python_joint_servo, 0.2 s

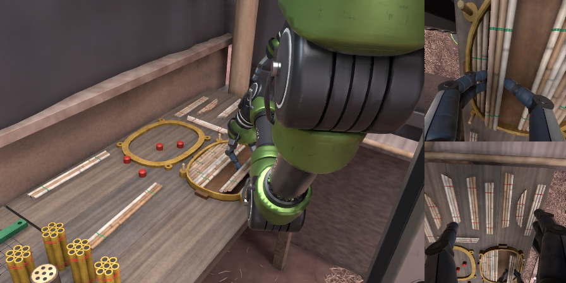R joints 63 22 107 36 -104 134, 362 -639 162, 0 0 -100, -100 0 0, 126, tips 0 -75 146, 12 74 147, -12 74 147. L joints -67 23 84 -25 -90 -123, 315 -266 38, -18 0 -98, 98 -10 -18, 27, tips 0 23 145, 12 -21 146, -12 -21 147. Torso joints 597. Base. Camera 52 601 675, 34 -78 -53, -90 -43 5
right.servo_j([1.104, 0.377, 1.862, 0.633, -1.819, 2.335])
right.gripper.move(0.126)
right.move_thumb(0.000, -0.075, 0.146)
right.move_index(0.012, 0.074, 0.147)
right.move_middle(-0.012, 0.074, 0.147)
left.servo_j([-1.165, 0.400, 1.462, -0.440, -1.578, -2.139])
left.gripper.move(0.027)
left.move_thumb(0.000, 0.023, 0.145)
left.move_index(0.012, -0.021, 0.146)
left.move_middle(-0.012, -0.021, 0.147)
torso.move(0.597)
base.move(0.000, 0.000, 0.000)

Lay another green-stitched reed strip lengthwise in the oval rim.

left.servo_j([-1.167, 0.412, 1.445, -0.431, -1.576, -2.132])
left.gripper.move(0.023)
left.move_thumb(0.000, 0.021, 0.145)
left.move_index(0.012, -0.019, 0.146)
left.move_middle(-0.012, -0.020, 0.146)
